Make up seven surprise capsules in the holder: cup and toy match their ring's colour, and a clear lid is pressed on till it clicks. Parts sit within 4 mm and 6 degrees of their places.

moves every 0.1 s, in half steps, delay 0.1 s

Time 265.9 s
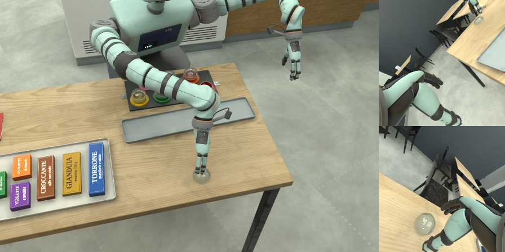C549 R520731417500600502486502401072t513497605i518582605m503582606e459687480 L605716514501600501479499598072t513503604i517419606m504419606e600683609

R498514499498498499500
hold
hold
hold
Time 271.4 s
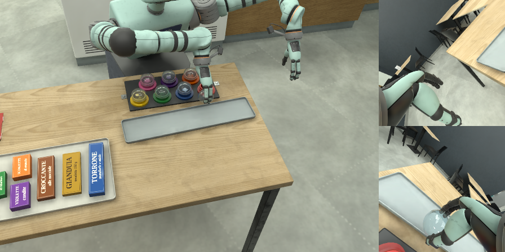C549 R527731492501600500514500401053t513506605i517572606m503571605e456668487 L605716514501600501479499598072t513503604i517419606m504419606e600683609

R505500589502492501500
R504504571503492499500
R503510549
R500512524502498501500
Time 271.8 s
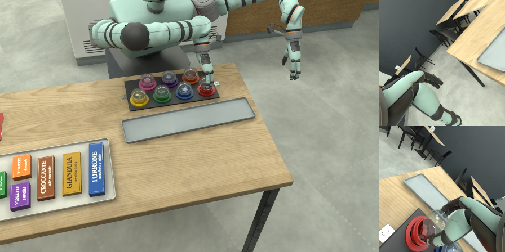C549 R528732513501600500521500402053t513506605i517572606m503571605e465667492 L605716514501600501479499598072t513503604i517419606m504419606e600683609

R499508508
hold
hold
hold
R497498501
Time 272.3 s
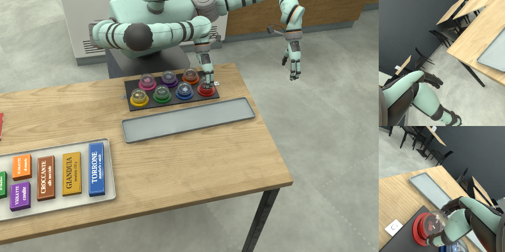C549 R528734514500600501522501402053t513506605i517572606m503571605e467668493 L605716514501600501479499598072t513503604i517419606m504419606e600683609

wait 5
R498496499
hold
R498498499
hold
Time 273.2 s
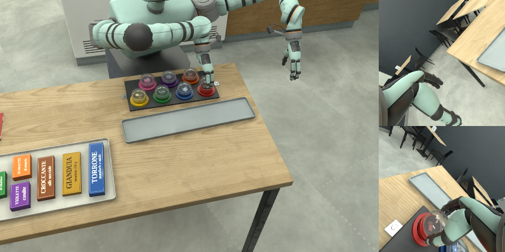C549 R529734514500600501522501402053t513506605i517572606m503571605e467668493 L605716514501600501479499598072t513503604i517419606m504419606e600683609

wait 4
R496500500
R494502498
R496504498
R497506501
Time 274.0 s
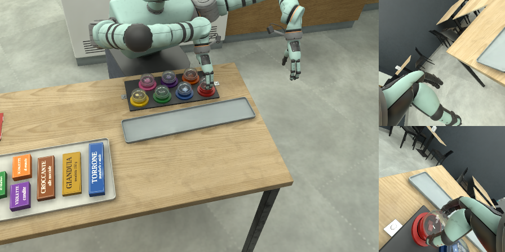C549 R528735514500600501522501402053t513506605i517572606m503571605e467668493 L605716514501600501479499598072t513503604i517419606m504419606e600683609

R497506501
R497504501
R499504502
R499506502
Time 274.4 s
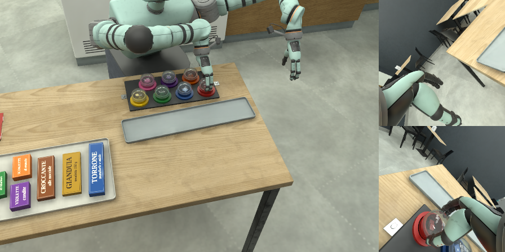C549 R528737514500600501522501402053t513506605i517572606m503571605e467669493 L605716514501600501479499598072t513503604i517419606m504419606e600683609

R497506501
R497506501
hold
hold
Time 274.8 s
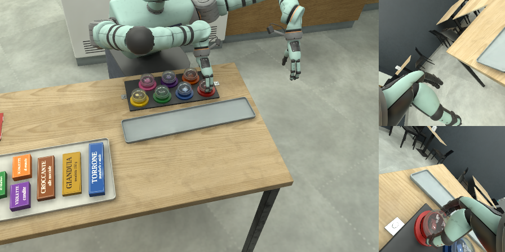C549 R528738514500600501522501402053t513506605i517572606m503571605e468670492 L605716514501600501479499598072t513503604i517419606m504419606e600683609

Rt501508500i500494500m500498500
Rt500503500i500498500m500499500
Rt500499500i500501500m500501500
Rt500499500i500501500m500501500
Rt500498500i500502500m500502500
Rt500498500i500502500m500503500
Rt500494500i500506500m500507500
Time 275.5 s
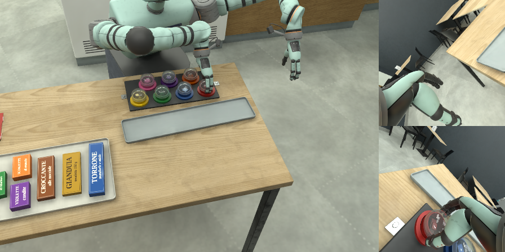C549 R528739514500600501522501402056t512504605i518574606m503573605e468670492 L605716514501600501479499598072t513503604i517419606m504419606e600683609

R496496500t500494500i500507500m500508500
hold
hold
hold
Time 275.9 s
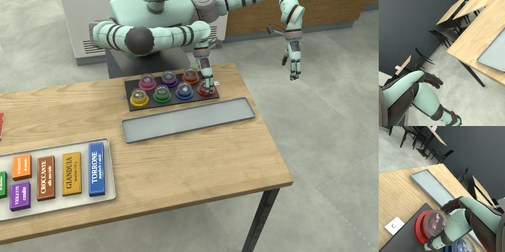C549 R528739514500600501522501402070t512498605i518581606m503581606e468670492 L605716514501600501479499598072t513503604i517419606m504419606e600683609

hold
R497496501m501500500
R497488501
R498478499
R498458499498496499500
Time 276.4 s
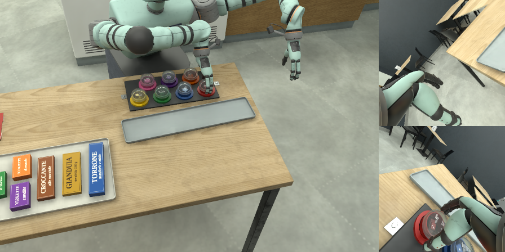C549 R528738514500600501522501402071t512497605i518581606m504581605e468670492 L605716514501600501479499598072t513503604i517419606m504419606e600683609

R497440501498492499500
R494422499500488500500
R489408495500482500500
R481402488500478500500e444466493
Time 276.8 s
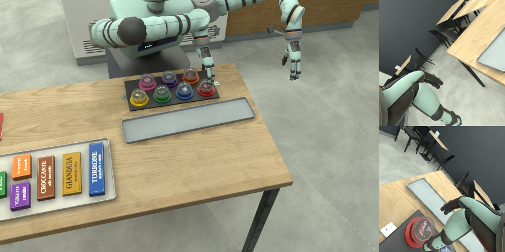C549 R528723513501600501529500404071t512498605i518581606m504581605e462663494 L605716514501600501479499598072t513503604i517419606m504419606e600683609

R474402480500476500500e434474487
R459410469500478500500
R445422461500478500500
R428442456500476500500
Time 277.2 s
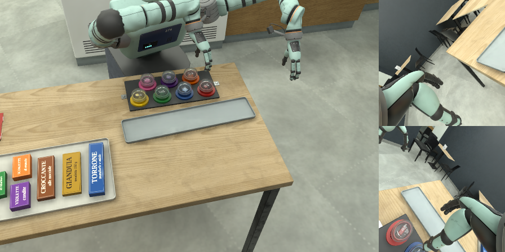C549 R521703508501600501546500411071t512498605i518581606m504581605e447655491 L605716514501600501479499598072t513503604i517419606m504419606e600683609

R413466454499478502500
R405484459499478502500
R401494466500478500500
R400498474502478501500
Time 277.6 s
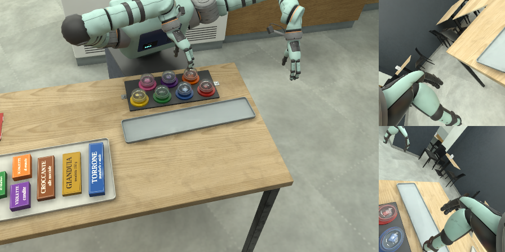C549 R502697498501600500561500421071t512498605i518581606m504581605e422657486 L605716514501600501479499598072t513503604i517419606m504419606e600683609

R399498482501478503500
R401500492499478502500
R407500499501480503500
R425498502501486503500
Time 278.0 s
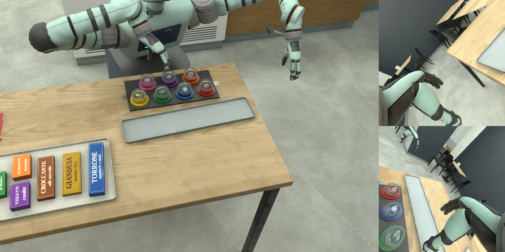C549 R480697495501600500574499433071t512498605i518581606m504581605e394667488 L605716514501600501479499598072t513503604i517419606m504419606e600683609

R446498505501490503500
R462498503501492503500
R472498503502494501500
R483498504
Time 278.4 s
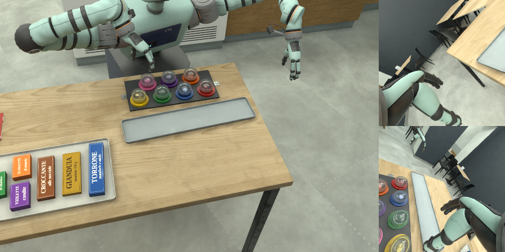C549 R469697495500600500579500439071t512498605i518581606m504581605e380673495 L605716514501600501479499598072t513503604i517419606m504419606e600683609

hold
hold
hold
hold
